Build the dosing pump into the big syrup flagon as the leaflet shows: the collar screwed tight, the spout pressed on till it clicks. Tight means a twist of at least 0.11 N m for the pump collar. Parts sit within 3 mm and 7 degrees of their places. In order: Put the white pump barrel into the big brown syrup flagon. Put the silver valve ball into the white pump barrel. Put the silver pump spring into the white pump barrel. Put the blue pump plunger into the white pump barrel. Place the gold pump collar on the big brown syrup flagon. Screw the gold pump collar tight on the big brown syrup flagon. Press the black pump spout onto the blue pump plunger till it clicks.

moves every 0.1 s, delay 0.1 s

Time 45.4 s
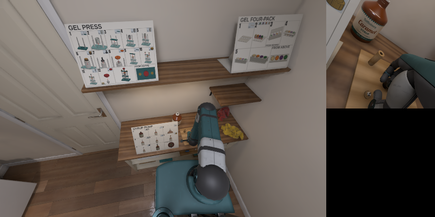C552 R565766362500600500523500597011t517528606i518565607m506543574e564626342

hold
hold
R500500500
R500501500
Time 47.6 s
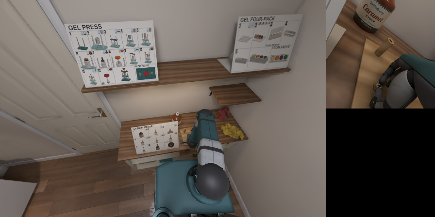C552 R566777363500600500524500597003t517533607i518559608m506543574e565636340

Rt500503499i500500501
Rt500503500i500501500
Rt500503500
Rt500499499i500497498
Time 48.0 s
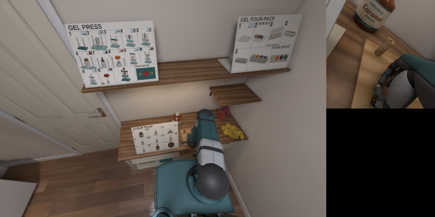C552 R566777363500600500524500597001t518535607i519558609m506543574e565636340

Rt500501498i500495498m500500498
Rt501502498i501494498m500500497
Rm500500497
Rm500500497
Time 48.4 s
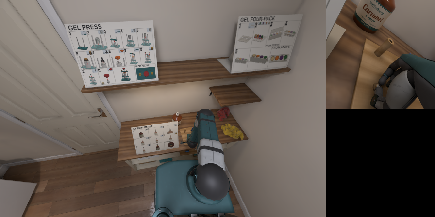C552 R566777363500600501524499597001t518534606i519557608m506543572e565636340

Rt500504498m500500497
Rm500500497
Rm500500497
hold
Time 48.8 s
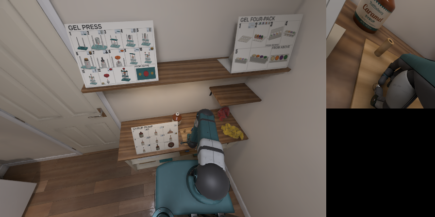C552 R566777363500600500524500597001t518535606i519557608m506543569e565636340

R500496500m500500497
R500490500
R499482503m500500497
R496476506499499500500
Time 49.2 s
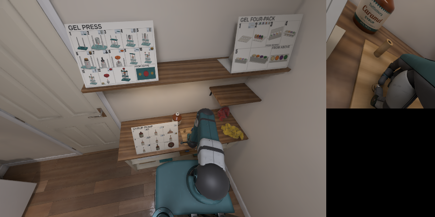C552 R566774363500600500524500597001t518534606i519557608m506543566e565632341

R492472517498498501500
R487471528498497502500m500501499
R484471534497497502500
R483471536497497502500
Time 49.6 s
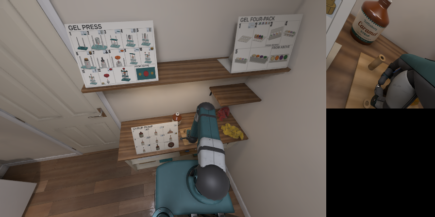C552 R562762371498600498520502598001t518534606i519557608m506544564e560619343

R483469537498496502500
R481467535498496501500
R480464532500494500500
R479462530503493498500
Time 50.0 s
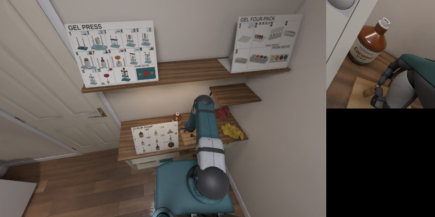C552 R555750385496600495516506599001t518534606i519557608m506544563e555609344

R480466533504493498500
R482472539503494498500
R484480544502495499500
R485486544501496499500i500496499m500501499
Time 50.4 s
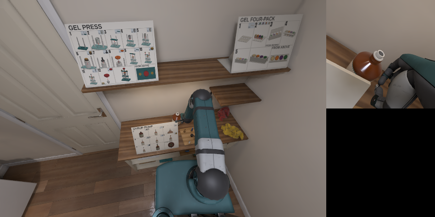C552 R547735402500600499504501600000t518537605i519554607m506544563e548599343

R486491538501497500500t500502500
R504503489500501500500t500502502i500498502m500499511
hold
Rt500503502i500499501
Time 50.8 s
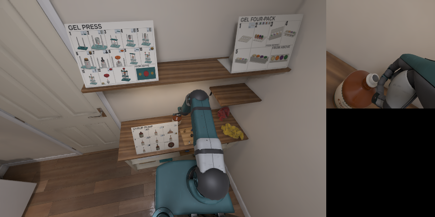C552 R544733409500600499502501600000t518539605i519552607m506544564e547600342

Rt500504500
Rt500502499i500497498
R500500500t500504497i501495497m500500497
hold
